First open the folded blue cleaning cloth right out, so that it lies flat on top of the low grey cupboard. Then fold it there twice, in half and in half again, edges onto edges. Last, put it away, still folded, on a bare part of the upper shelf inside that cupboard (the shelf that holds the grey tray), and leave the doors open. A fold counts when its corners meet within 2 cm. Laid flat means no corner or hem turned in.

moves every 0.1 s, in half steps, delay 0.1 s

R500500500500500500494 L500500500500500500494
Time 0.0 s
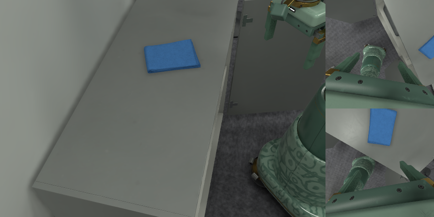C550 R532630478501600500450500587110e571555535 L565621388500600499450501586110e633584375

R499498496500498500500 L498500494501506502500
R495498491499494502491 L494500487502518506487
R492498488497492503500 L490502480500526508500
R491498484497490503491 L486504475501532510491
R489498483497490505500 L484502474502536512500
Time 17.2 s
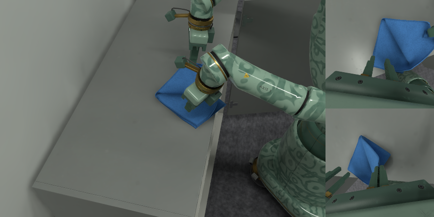C550 R515669436487599489505512599002e538633509 L513676398475593526572500570028e594640362

L516544497
L506528500
L502514501
hold
hold
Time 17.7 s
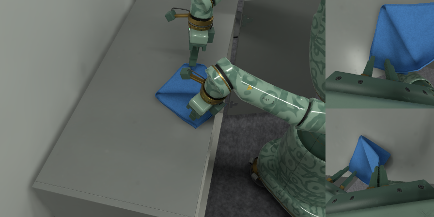C550 R515669436487599489505512599002e538633509 L516685398475593526572500570028e597647360

hold
hold
hold
L502496499
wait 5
L501500502
hold
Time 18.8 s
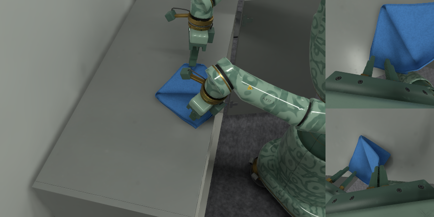C550 R515669436487599489505512599002e538633509 L516685398475593526572500570028e597647360

L500502500
hold
L502500499
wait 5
L500500500
hold
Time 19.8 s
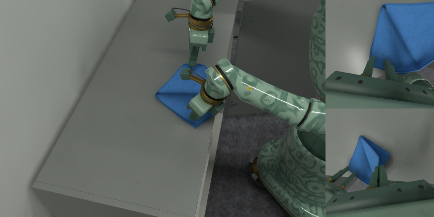C550 R515669436487599489505512599002e538633509 L516686398475593526572500570028e597647360

L502500501
L502500501
L502502499
hold
hold
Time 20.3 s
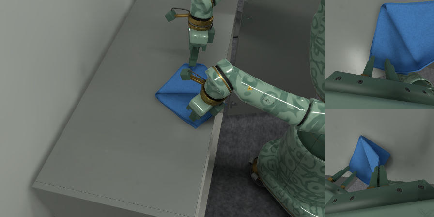C550 R515669436487599489505512599002e538633509 L516686398475593526572500570028e597647360

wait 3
L500500500
hold
hold
L502500501
hold
hold
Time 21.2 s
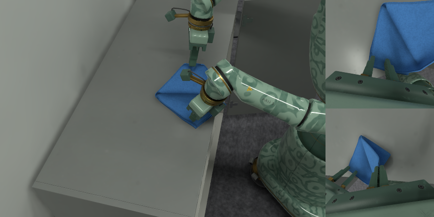C550 R515669436487599489505512599002e538633509 L516686398475593526572500570028e597647360

L500500500
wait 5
L502500499
hold
L500502500
hold
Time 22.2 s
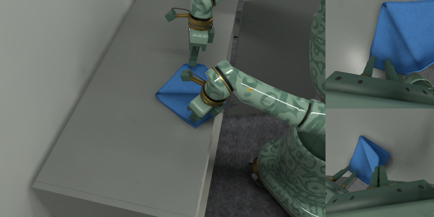C550 R515669436487599489505512599002e538633509 L516687398475593526572500570028e597647360

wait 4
L502500499
hold
hold
L501500502
L501502502
hold
hold
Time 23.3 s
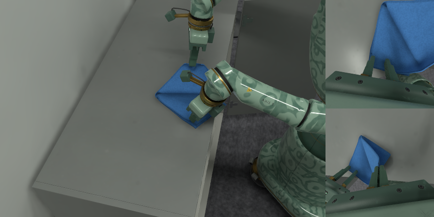C550 R515669436487599489505512599002e538633509 L516687398475593526572500570028e597648360

hold
hold
hold
L502500499
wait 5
L500500500500498500493
hold
L502500501500500500493
hold
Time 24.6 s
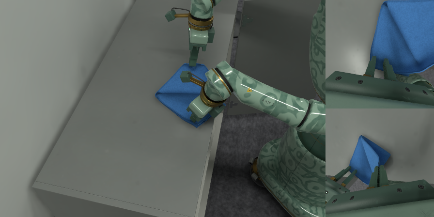C550 R515669436487599489505512599002e538633509 L516688398475593526571500570021e597648360

L500500500500500500494
hold
L500500500500500500497
hold
hold
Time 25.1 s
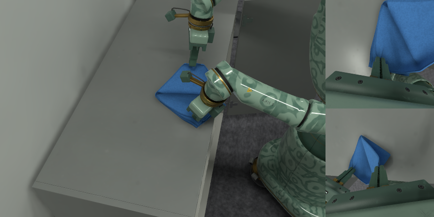C550 R515669436487598489505512599002e538633509 L516688398475593526571500570003e597648360

hold
R480486496500492508500 L500478492501492504497
R455474490499484517500 L499452482500484508500
R441464484498478521500 L496434474501478510500
R435458484497476526500 L493428471501476510504
R430456483498474528500 L493424469500474513500
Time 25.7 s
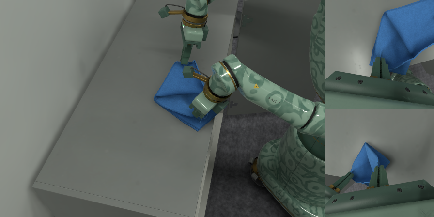C550 R507664434479597486493512599002e537633507 L516679395467592523563503577002e598648355

R430456481498474528500e495516475 L493422471500474513500
R434454476498474528500e493514469 L495424468502474512500
R438450466498476530500 L494422466503472512500
R442442451495484531500 L493420462510472512500
R442432438491490532500 L491418463515472510500
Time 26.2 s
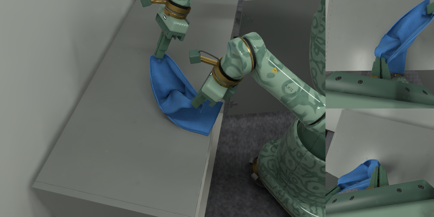C550 R488652428460589477466509594002e535635499 L514658386452587514541508591003e598642348

R448428430490492530500 L491418461519472509500
R454426424490494530500 L492420459520474511500
R458426421491494532500 L492420461518474511500
R460428420491492532500 L492420459518472511500
R460428420490492530500 L491422461519472509500
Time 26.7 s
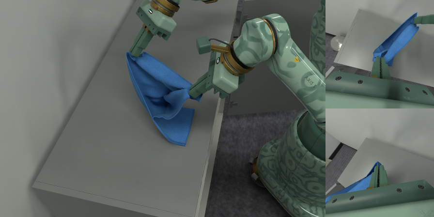C550 R474634408440573467457505590002e531632482 L511636375440579514517495598002e598634342

R460426420488494531500 L491420461520474511500
R462426420488494531500 L492420459518474511500
R463424419488494531500 L491422457516474512500
R468422420484496532500 L489422457514476512500
R475422422482498532500 L489422457510480512500
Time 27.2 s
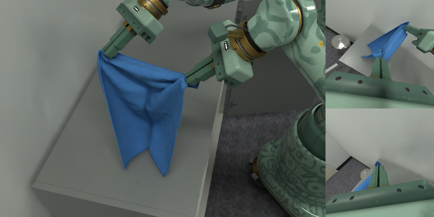C550 R462615387425552458451500587002e531625463 L508615363430570511493478597003e598624339

R479430431484500530500 L492430461508482512500
R483442442487500525500 L495444468507486510500
R492464467492500515500 L497468482504492505500
hold
hold
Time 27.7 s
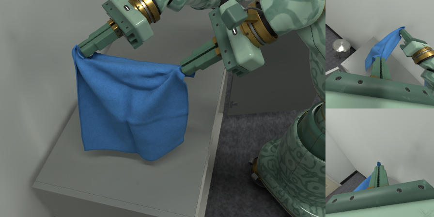C550 R456599370417529453451500587002e534618451 L506599354423563506482469593002e598615338

hold
hold
hold
hold
L504500501
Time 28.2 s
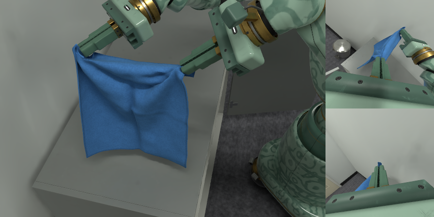C550 R456599371417528453451500587002e534618451 L506599354423563505481469593002e598615338

hold
hold
hold
hold
hold
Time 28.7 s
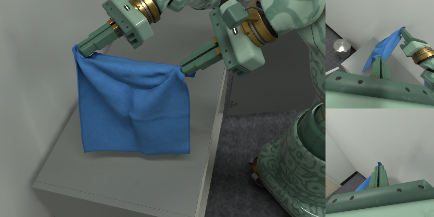C550 R456599371417528453451500587002e534618451 L506599354423563505481469593002e598615337

hold
hold
hold
hold
hold
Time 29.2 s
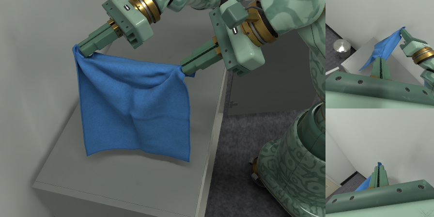C550 R456599371417528453451500587002e534618451 L506599354423563505481469593002e598615337

hold
hold
hold
hold
hold
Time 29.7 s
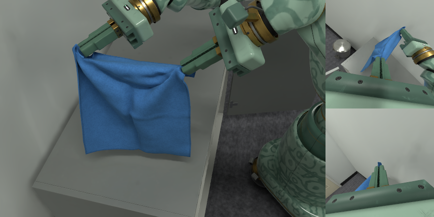C550 R456599371417528453451500587002e534618451 L506599354423563505481469593002e598615337

hold
hold
hold
hold
hold
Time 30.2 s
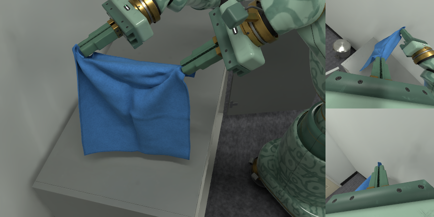C550 R456599371417528453451500587002e534618451 L506599354423563505481469593002e598615337

hold
hold
hold
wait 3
R505514517503500495500 L505514517509500495500
R508530533507500488500 L510530535519500488500
